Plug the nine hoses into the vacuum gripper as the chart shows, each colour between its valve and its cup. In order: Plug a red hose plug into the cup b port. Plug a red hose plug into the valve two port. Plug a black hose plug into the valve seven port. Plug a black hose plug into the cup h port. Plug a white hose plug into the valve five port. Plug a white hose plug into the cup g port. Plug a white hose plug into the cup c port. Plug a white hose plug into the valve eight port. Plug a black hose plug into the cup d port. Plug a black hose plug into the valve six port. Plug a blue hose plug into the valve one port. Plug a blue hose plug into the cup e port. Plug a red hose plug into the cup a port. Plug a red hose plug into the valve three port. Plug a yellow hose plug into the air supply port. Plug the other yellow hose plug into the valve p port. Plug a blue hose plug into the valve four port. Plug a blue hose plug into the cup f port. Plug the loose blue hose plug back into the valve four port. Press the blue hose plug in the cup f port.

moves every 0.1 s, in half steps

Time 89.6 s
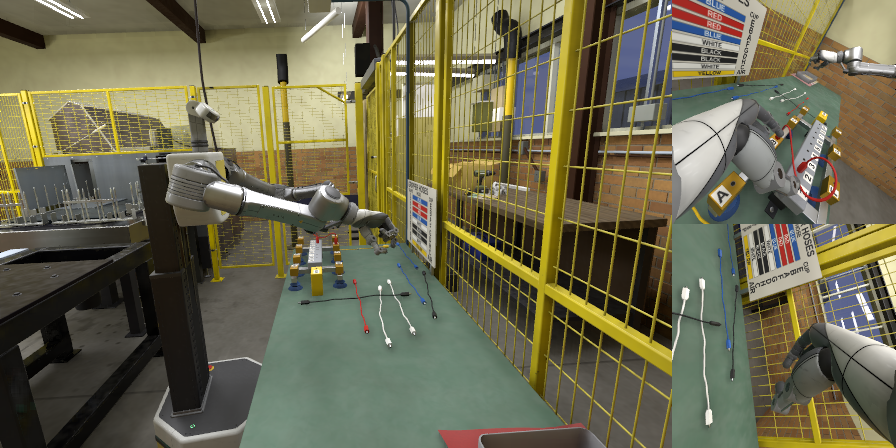C513 R535571485555577468568481571012t516530622i518571624m507547580r489543571e410517453 L485586644442551437425496566046t512492633i516406635m507453580r489456571e415558727

R513514553488468491500 L527444538e521460505
R513512553488466489500 L524430543502498500500
R513516553488466489500 L512416551504494499500
R514516551488466489500 L499412553507490496500
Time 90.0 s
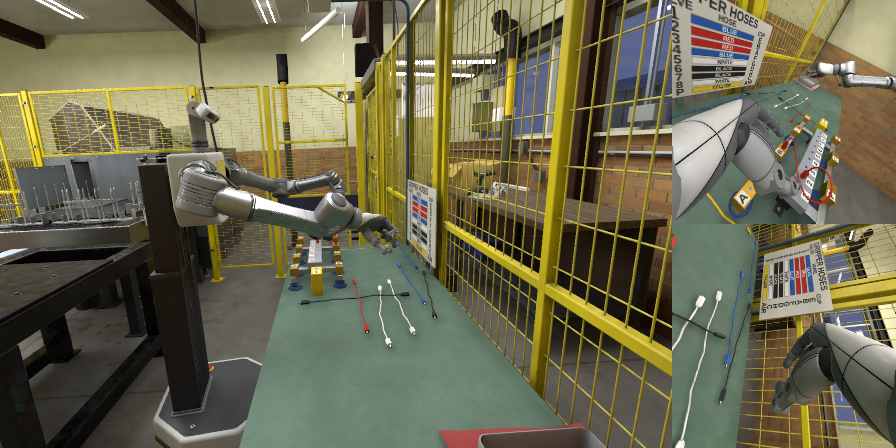C513 R540574496567570476547484587012t516530622i518571624m507547580r489543571e415521455 L490572652443552437424495564046t512492633i516406635m507453580r489456572e417549730

R511520552488466491500 L486428564514482493500
R511526552488466491500 L479448573519474490500
R513534553490466491500 L474466576519470488500
R513544553492466492500 L475478572518472488500
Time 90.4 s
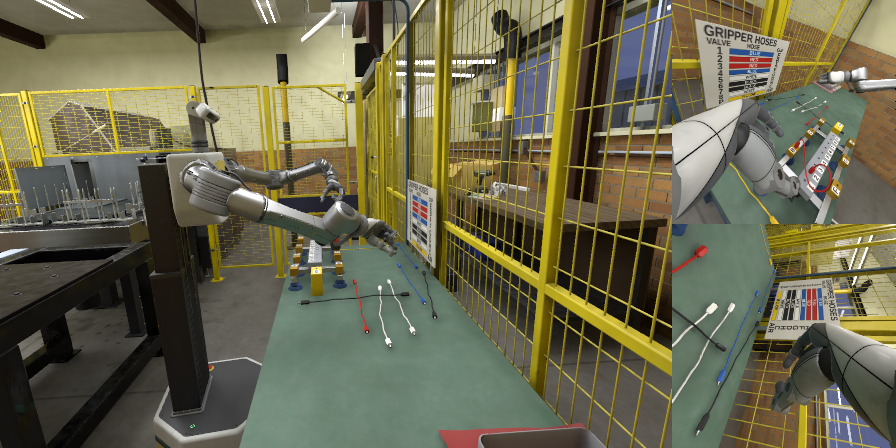C513 R543580508576564488524490597012t516530622i518571624m507547580r489543571e423520459 L488561667458564435413493549046t512492633i516406635m507453580r489456572e405538743

R516562551492468492500 L476488568518472486500e424456547
R517578548492470492500 L476494568519472484500
R514586543493472494500 L476496568519472482500
R511584538495478495500 L475498566519474482500
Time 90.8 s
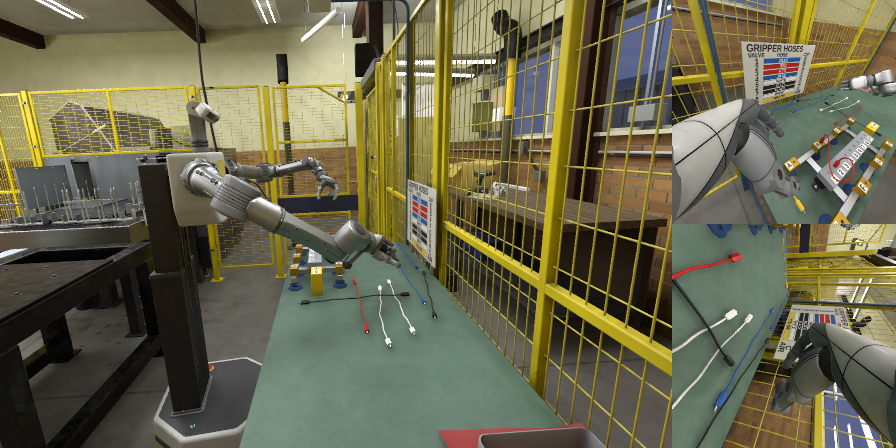C513 R547595518581559502501495600012t516530622i518571624m507547580r489543571e434527465 L484560681479576439405498530046t512492633i516406635m507453580r489456572e388529752

R507572531497484495500 L475498566518476480500
R503556521499488498500 L475498564518476478500t500498498i500502498
R501530511498494500500 L475498564519478476500t501495495i500505495
L475498564517480473500t502492492i500508492
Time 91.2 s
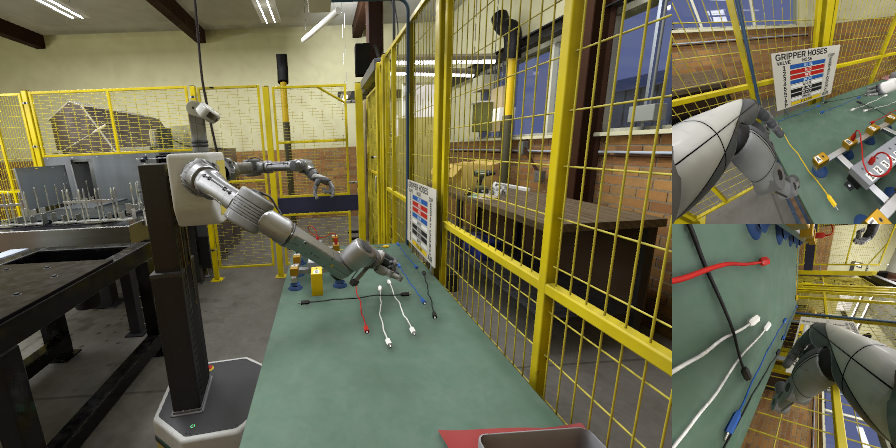C513 R549607523581557509492496600012t516530622i518571624m507547580r489543571e439535471 L481560695502585448401510513042t512489631i516410632m507453580r489456572e371520756

L475500564518484471500t502491491i500509491
R496498501500500500500 L475502564518486470500t502490494i501509494
L475502564518490470500t502491498i501509498
R498498500 L475502566518492470500
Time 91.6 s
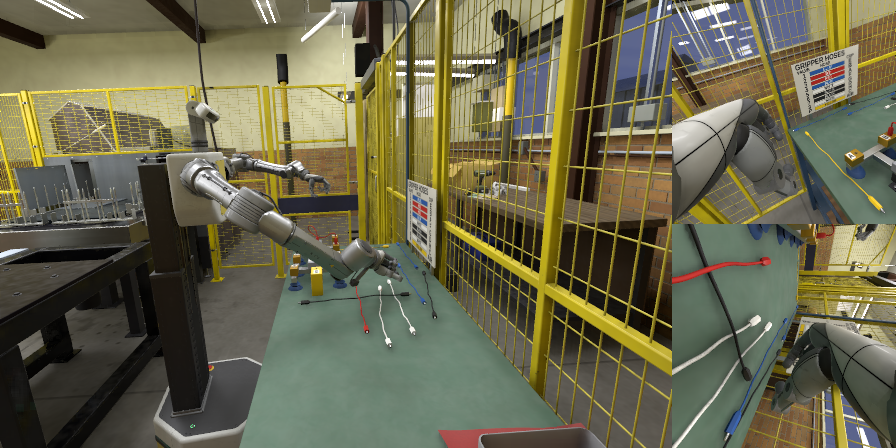C513 R549607523581557509491497600012t516530622i518571624m507547580r489543571e439535471 L477560709525588461405530506024t515477622i517422623m507453580r489456572e356512757

L477502564519498468500i501505500
L477504564521506468500t501497500i501505500
L477504566520512472500t501496500
L479504567520518476500t500498500i499500500
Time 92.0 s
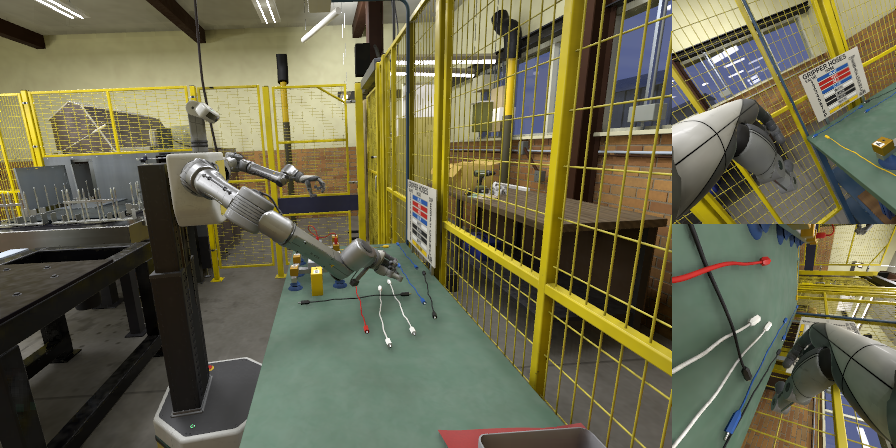C513 R549607523581558509492497600012t516530622i518571624m507547580r489543571e439535471 L473560723543586472414549515016t516472623i518428624m507453580r489456572e345511756

L484500564519522484500t500496499i500504499r500500499e512430493
L487496561517524490500t500498500i500501500r501500500e524440494
L486496556515524498500
L485500552513524505500
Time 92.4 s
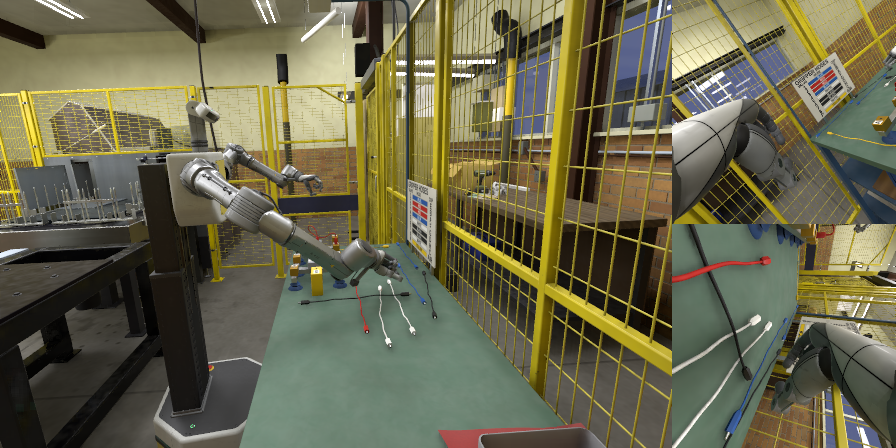C513 R549608523581558509492497600012t516530622i518571624m507547580r489543571e439535471 L471560736546585476423552536012t516470623i518430624m507453580r490456571e348499755

L487502536508518508500r499500500
L490504516
L495500503
hold
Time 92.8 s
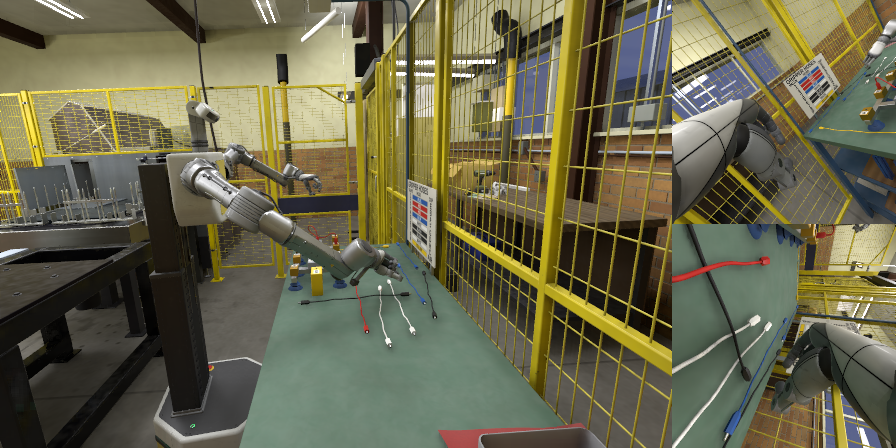C513 R549607523581558509492497600012t516530622i518571624m507547580r489543571e439535471 L469561741541588475424548543012t516470623i518429624m507453580r489456571e350499755

hold
hold
L498500500
R498500500 L499500498
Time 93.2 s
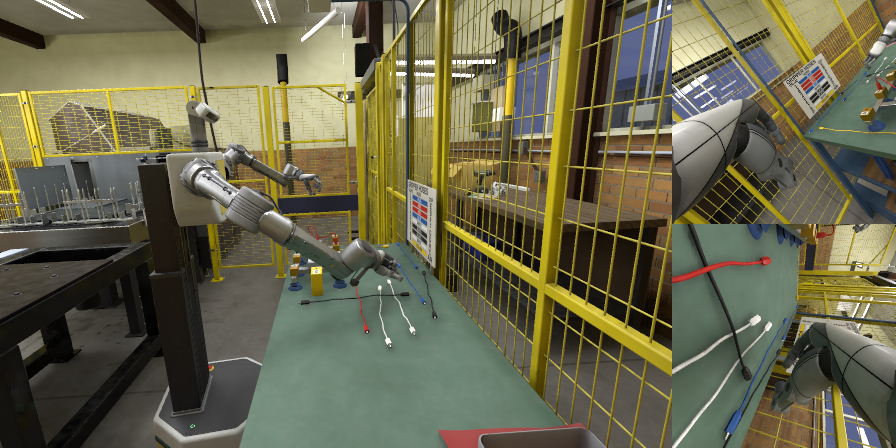C513 R549607523581558509492497600012t516530622i518571624m507547580r489543571e439535471 L469561741541588475424548543012t516470623i518429624m507453580r489456571e350499755

R499500498
hold
hold
R500502500
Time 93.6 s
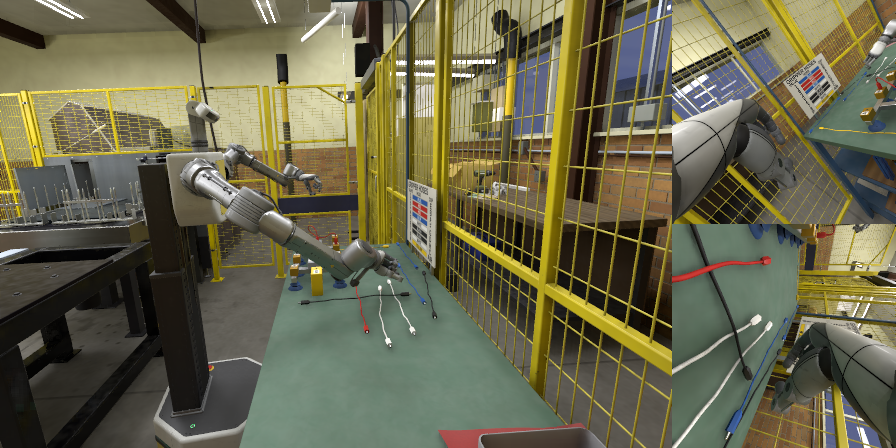C513 R549608523581558509492497600012t516530622i518571624m507547580r489543571e439535471 L469561740541588475424548543012t516470623i518429624m507453580r489456571e350500755

R508518502
R518538503
R523552500
R523554500
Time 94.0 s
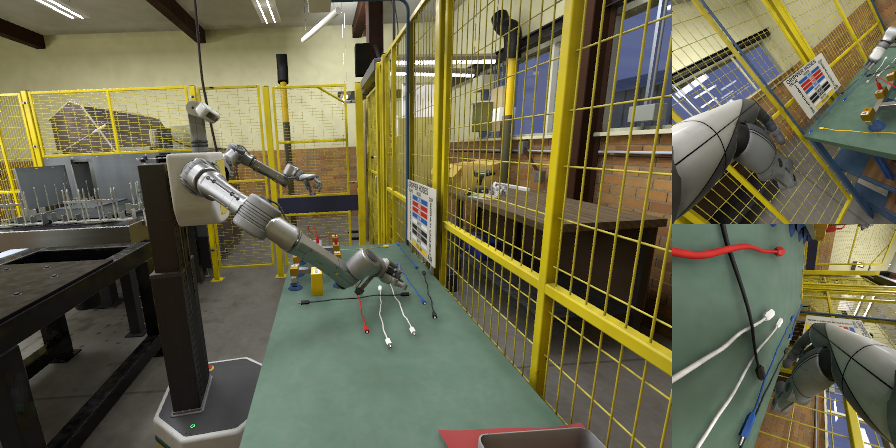C513 R553616523581558509491497600012t516530622i518571624m507547580r489543571e443541476 L469561740541588475424548543012t516470623i518429624m507453580r489456571e350500755

R513550499
R504542499
R500532500
R498522500
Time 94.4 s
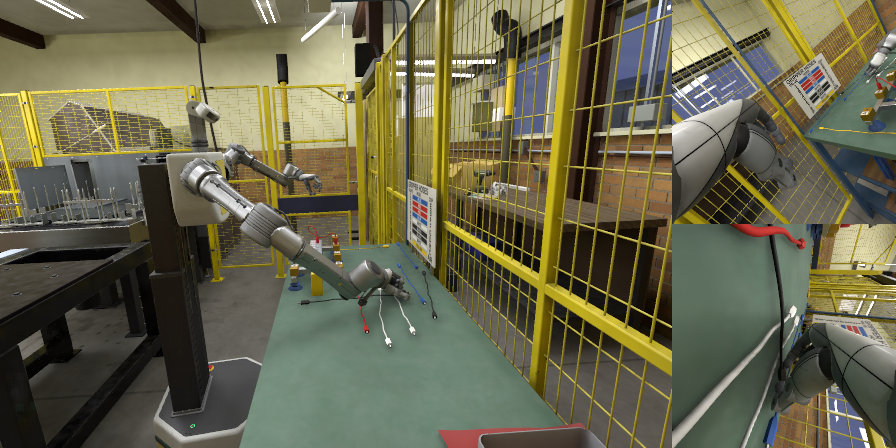C513 R555625523581557509491497600013t516530622i518571624m507547580r489543571e445548481 L469561740541588475424548543012t516470623i518429624m507453580r489456571e350500755

hold
R496506499
Rt500501500i500499500
Rt501504500i501495500
hold
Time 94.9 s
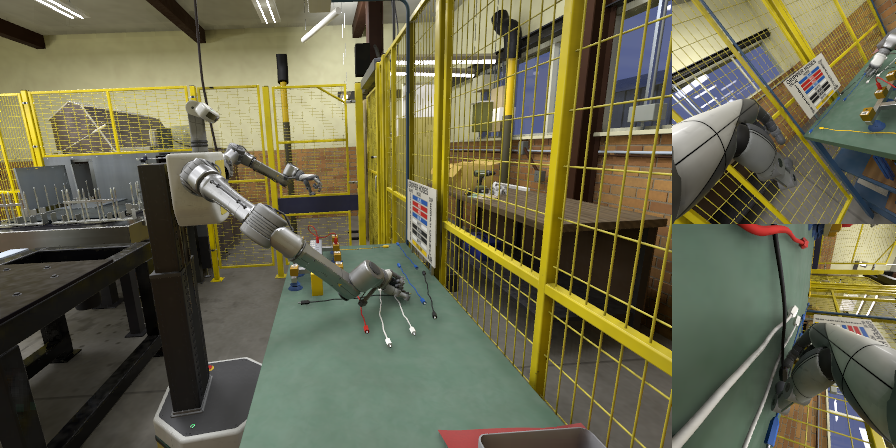C513 R555625523582557509492497600012t516530622i518570624m507547580r489543571e445549482 L469561741541588475424548543012t516470623i518429624m507453580r489456571e350500755

Ri501495500
Rt501505500i501495500
Ri501494500
Rt501505500
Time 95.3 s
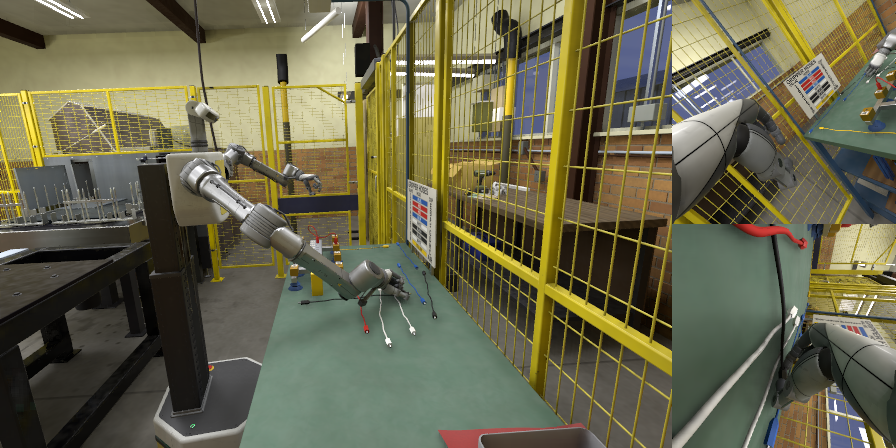C513 R555624524582557509491497600006t517535622i518567625m507547580r489543571e445549482 L469561741541588475424548543012t516470623i518429624m507453580r489456571e350500755

R497508495t501505500i501494499
Rt501505500i501493499
R499510496t500502500i500496499
R499508496t500504499i501494497m500500499r500500499
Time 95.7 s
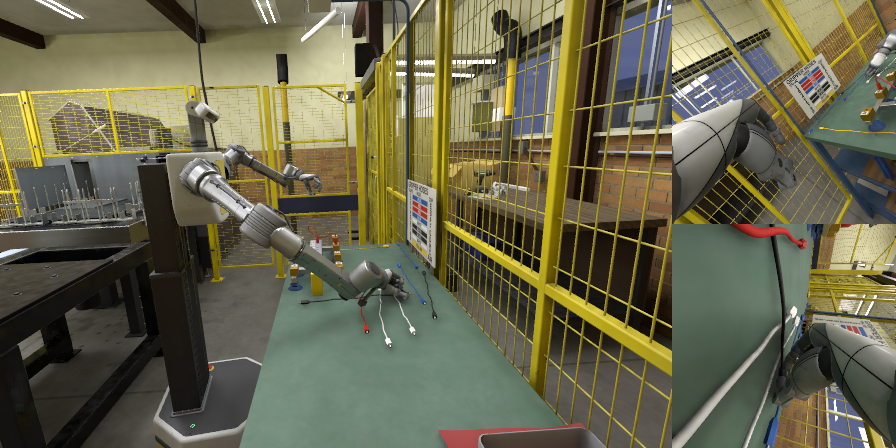C513 R554624524582557509492496600002t518538622i518565625m507547580r489543571e445549482 L469561741541588475424548543012t516470623i518429624m507453580r489456571e350500755

R499500498500500500500t501509496i502489494m500500497r500500497
R499490498t501513495i503485492m500500496
R497476497t501513495i503487493r500500497
R496462499t501509497i502491496m500500497r500500497
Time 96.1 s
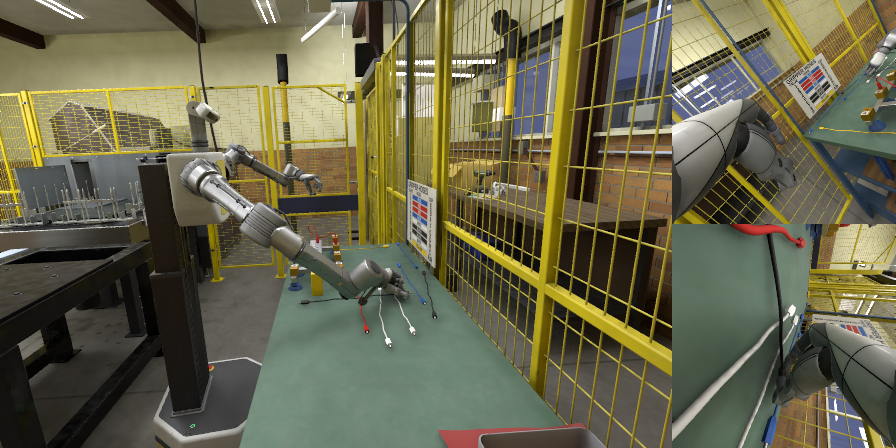C513 R555623523581557509492496600000t518538622i519563623m507547576r489543568e445547480 L470561740541588475424548543012t516470623i518429624m507453580r489456571e350500755

R496452499t500506499i500495498m500500497r500500497
R496450501t500506499i500495498m500500497r500500497
R498466500t500506498m500500497r500501497
Rt500506498m500500497r500501497
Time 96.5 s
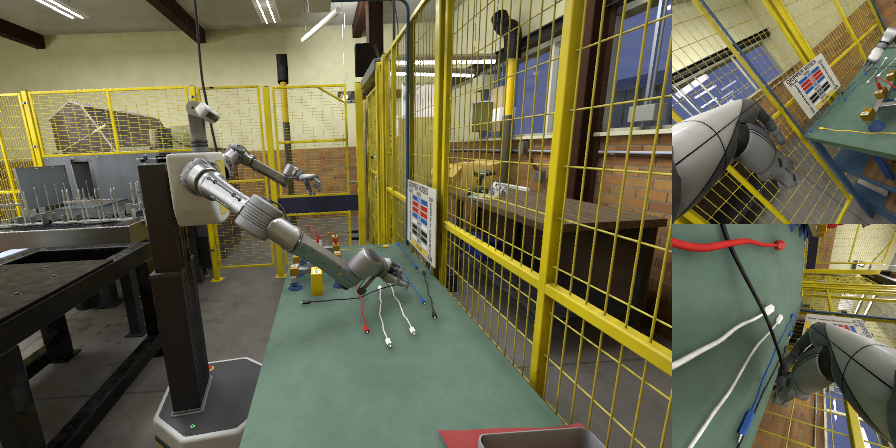C513 R554614523582557509492497600001t518538622i519564624m507547572r489544564e444541477 L469561740541588475424548543012t516470623i518429624m507453580r489456571e350500755

hold
Rt500506498m500501497r500501498
hold
hold
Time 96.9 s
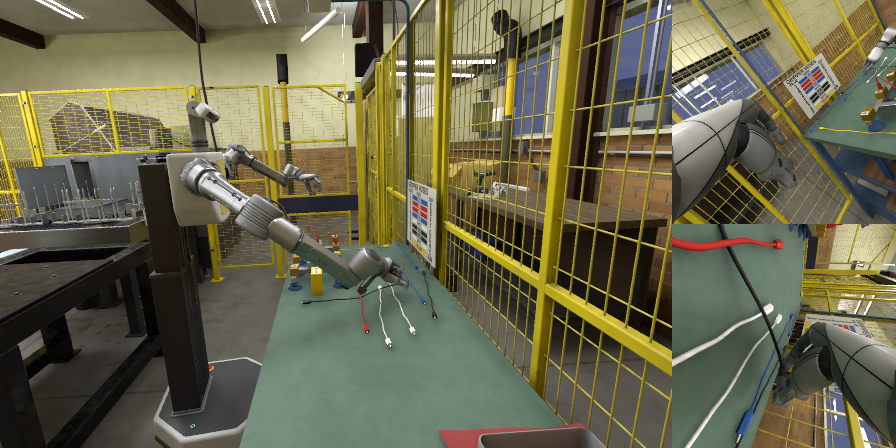C513 R555614523582557509492496600001t518538622i519564624m507548568r489545561e444541477 L469561740541588475424548543012t516470623i518429624m507453580r489456571e350500755

Rt500506498m500501499r499502499
hold
R487494503501508502500
R473488510501518504500
R461482515502526507500
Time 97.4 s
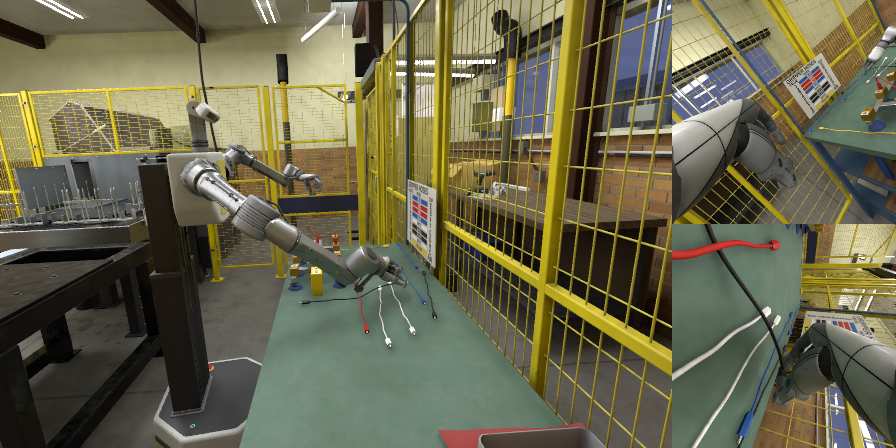C513 R552613524581559504498496600002t518538622i519564624m507549568r488547560e441542474 L469561740541588475424548543012t516470623i518429624m507453580r489456571e350500755

R452476519501528511500
R448472520502530517500
R448470520500528523500
R448472520499524527500t501507498e486482484
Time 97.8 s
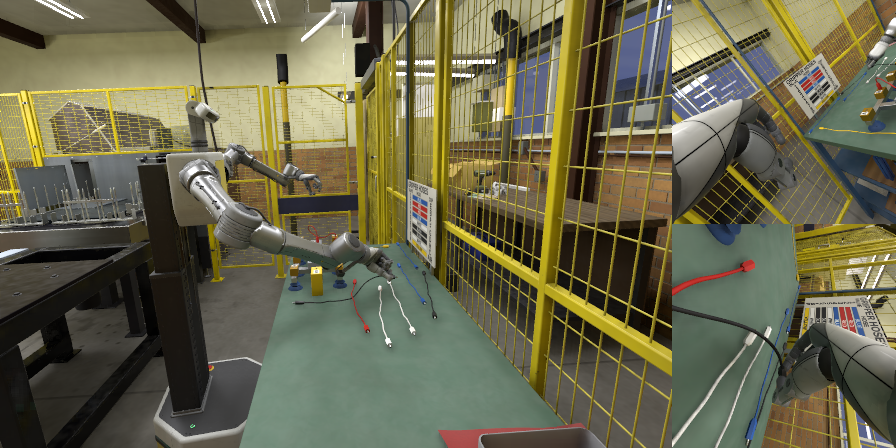C513 R542609527573568489519496598002t518538622i519564624m507549568r488547560e431544468 L469561740541588475424548543012t516470623i518429624m507453580r489456571e350500755

R449472520499522529500t500508497i501492497e499462487
R448472518500516533500t501509497i502491496e514444493
R450470518499512535500t501511496i502490495e523428498
R448472518499508537500t501512495i502488494e528424503
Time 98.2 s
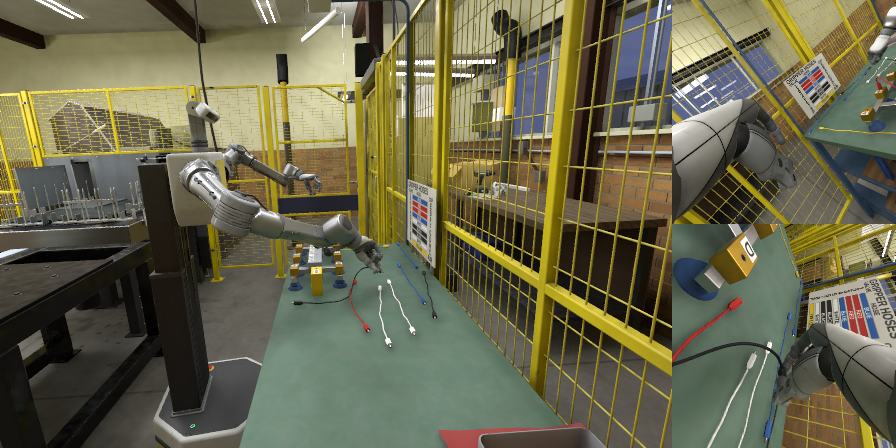C513 R531603531554582480531503595001t518539622i519563624m507549568r488547560e432534465 L469561740541588475424548543012t516470623i518429624m507453580r489456571e350500755

R449472516498504539500t501513495i502487494e529424507
R449472516498500539500t501513495e528434511
R450472516498496539500t501513495
R452474519500492539500t501513495
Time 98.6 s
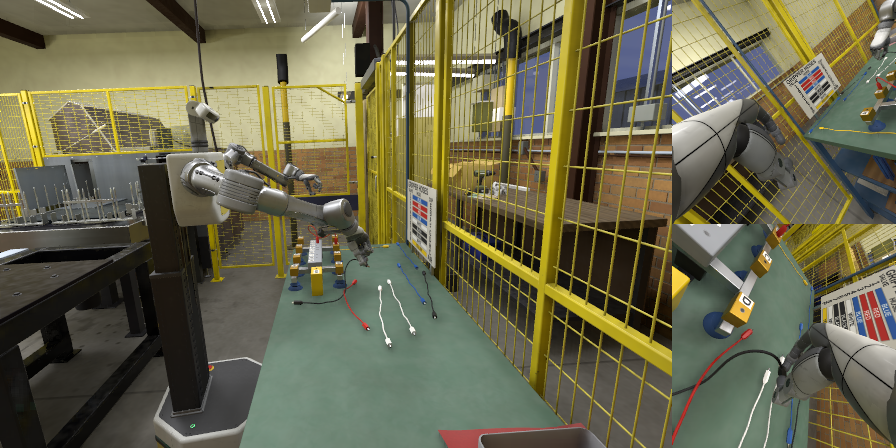C513 R519599535531593478530513595001t518539622i519563624m507549568r488547560e436521466 L469561741541588475424548543012t516470623i518429624m507453580r489456571e350500755

R453474521500490539500t501513495
R457478524498488539500t501513495
R458478526499486537500t501513495
R460478529501484535500t501513495
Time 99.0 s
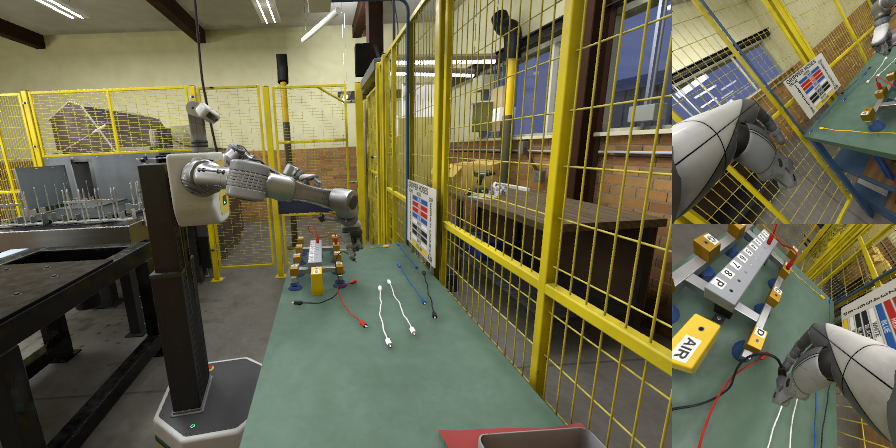C513 R509594540507597478517520596001t518539622i519563624m507549568r488547560e441515470 L469561741541588475424548543012t516470623i518429624m507453580r489456571e350500755

R463480532502482533500t501513495
R464482534502480533500t501513495
R466482537502480533500t501513495
R469482540500478531500t501513495
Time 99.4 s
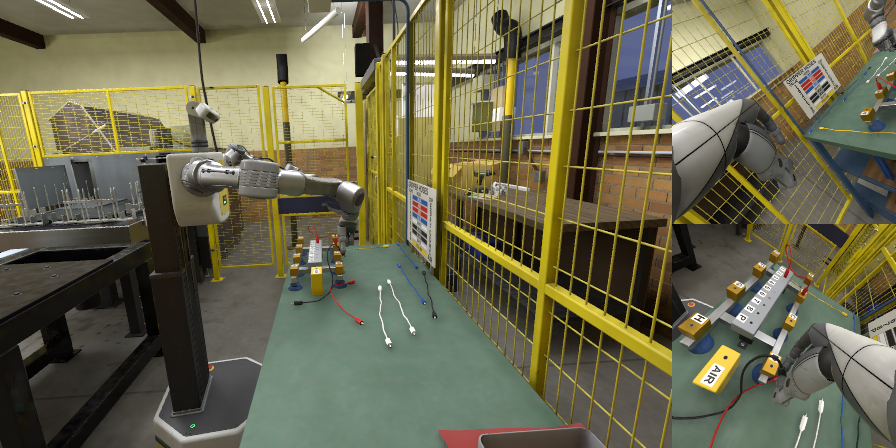C513 R501591546490597479501521598001t518539622i519563624m507549568r488547560e447516476 L469561741541588475424548543012t516470623i518429624m507453580r489456571e350500755

R470484544501476529500t501513495
R471486548503476530500t501513495i502488494
R473488549503476530500t501513495
R473488551503474528500t501513495e548514562
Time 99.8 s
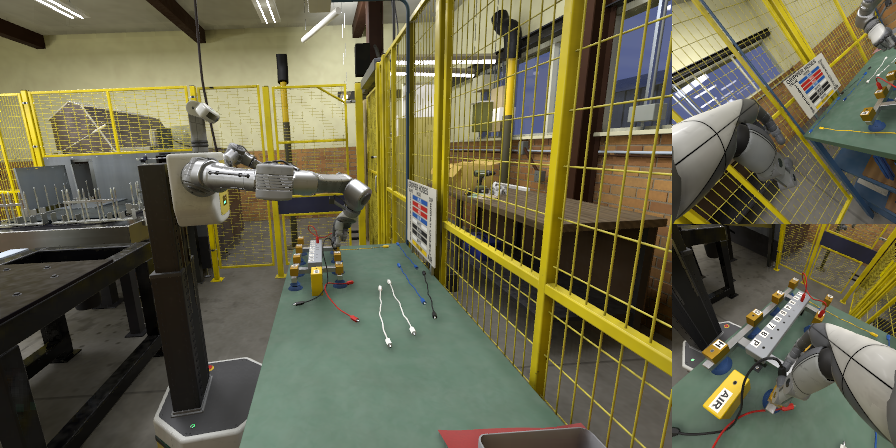C513 R493588556471593476477518596001t518539622i519563624m507549568r488547560e456519485 L469561741541588475424548543012t516470623i518429624m507453580r489456571e350500755

R472488555504472526500t501513495
R467490556502472525500t501512495i502489495
R464492559502472525500t501513495
R458498566504472524500t501509497i502492497
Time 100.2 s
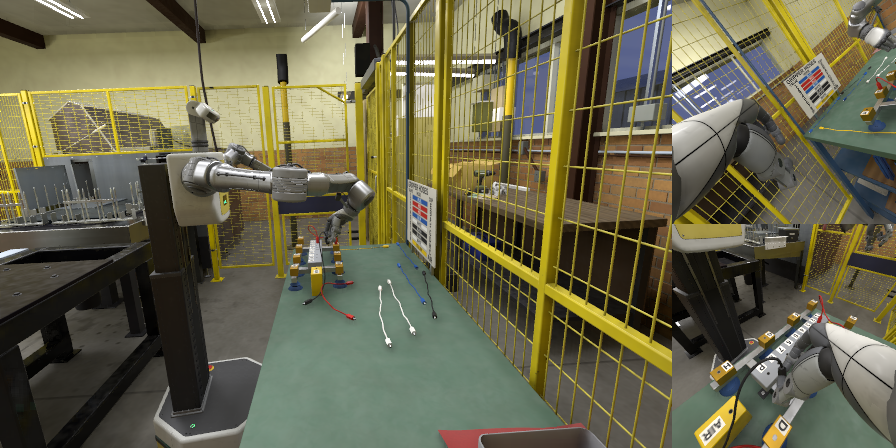C513 R486585568460587470455510589001t518539622i519563624m507549568r488547560e464522498 L469561741541588475424548543012t516470623i518429624m507453580r489456571e350500755

R454502575505474522500t500508497i501493497
R452514576504478517500t500506498i500495498e531530574
R453528573501484513500t500506498e524528568
R465542549500492506500t500507497i501493497
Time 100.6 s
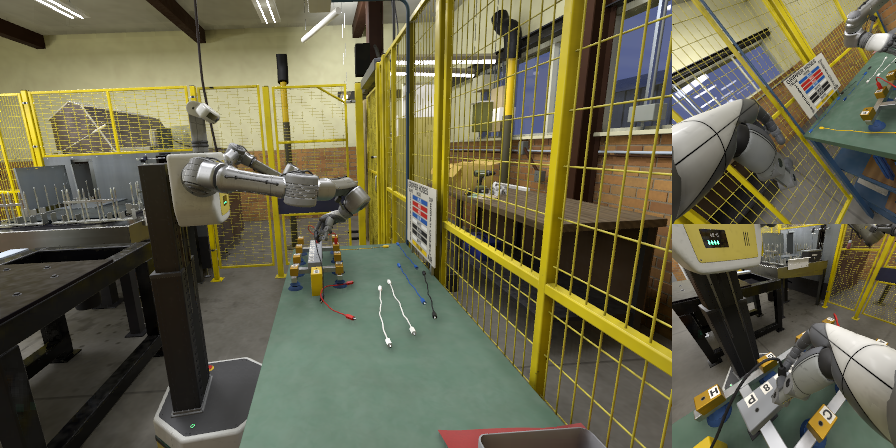C513 R476588583455582465441501580002t518538622i519564624m507549568r488547560e470528512 L469561741541588475424548543012t516470623i518429624m507453580r489456571e350500755

R484548523501498502500t500506498i501494498
R495536503502500500500t500506498
R499516498t500506498
Rt500506498
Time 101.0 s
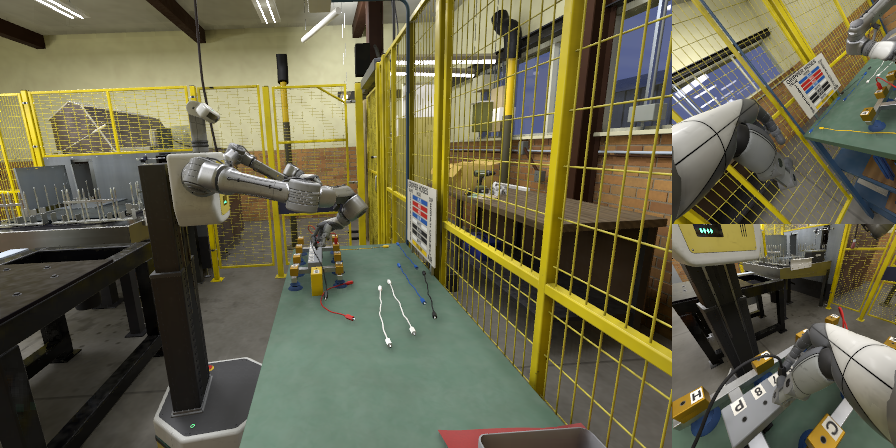C513 R475596587454581465440500580002t518538622i518564625m507549568r488547560e471533515 L469561740541588475424548543012t516470623i518429624m507453580r489456571e350499755

Rt500506498
Rt500506498
R499500496503494503500t500506498i501494497
R500504494506488508500
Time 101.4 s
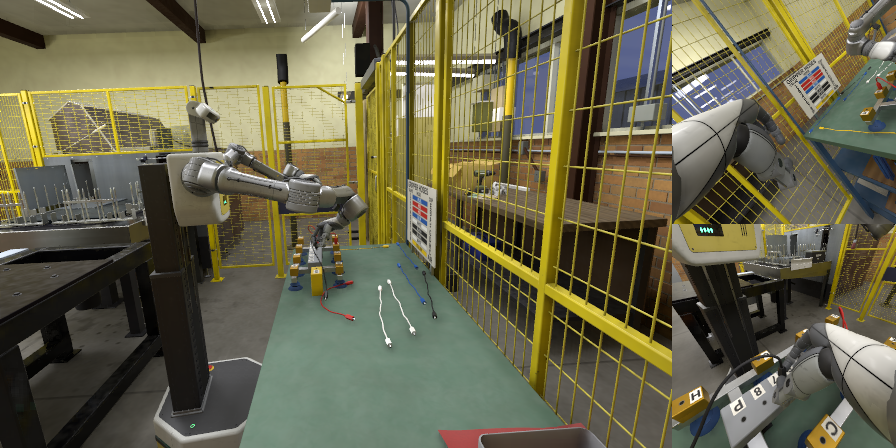C513 R475596587454582465438499579002t518538622i518564624m507549568r488547560e471534516 L469561741541588475424548543012t516470623i518429624m507453580r489456571e350500755

R500508494507484512500
R500508494505484512500
R499510496504488509500
R499510498
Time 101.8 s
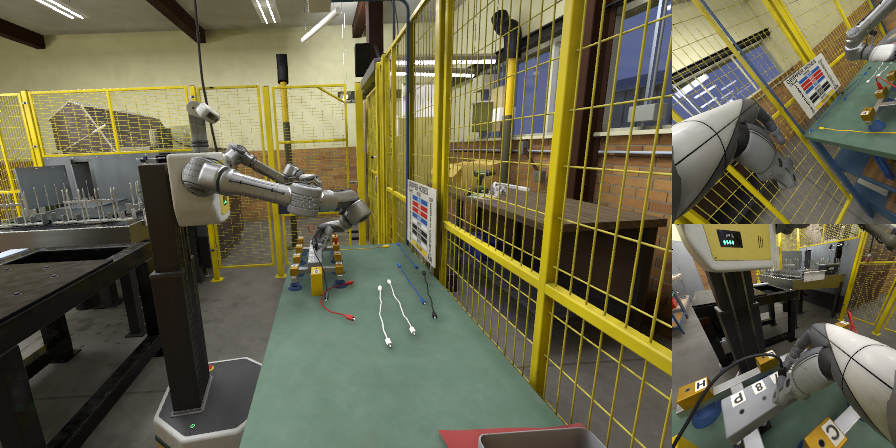C513 R475597586452580464432491572002t518538622i519564624m507549568r488547560e471537520 L469561741541588475424548543012t516470623i518429624m507453580r489456571e350500755

R497510497500498500500
R499510498
R499510498
R499508498
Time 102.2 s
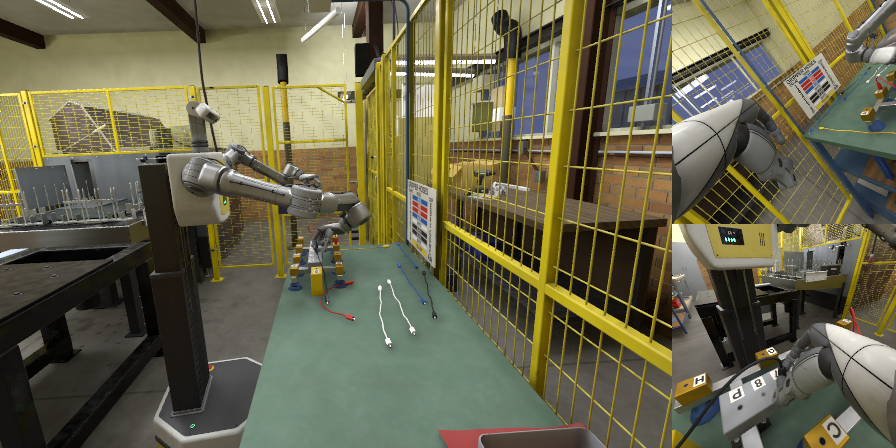C513 R475600586451579463430491571002t518538622i519564624m507549568r488547560e471539521 L469561741541588475424548543012t516470623i518429624m507453580r489456571e350499755

R499504498
Rt500507498
Rt500508497i501493497
Rt501510496i502491496
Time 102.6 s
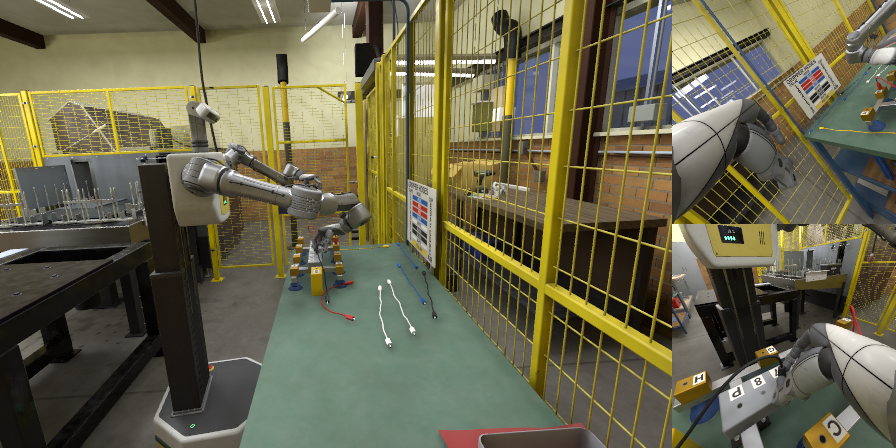C513 R475601586452579463431491571002t518538622i519564624m507549568r488547560e471539522 L469561741541588475424548543012t516470623i518429624m507453580r489456571e350499755

Rt501512495i502489495
R497502497t501518493i503484492m500500501r500499501
R497504497t502522490i504480489
R496508499t502522490
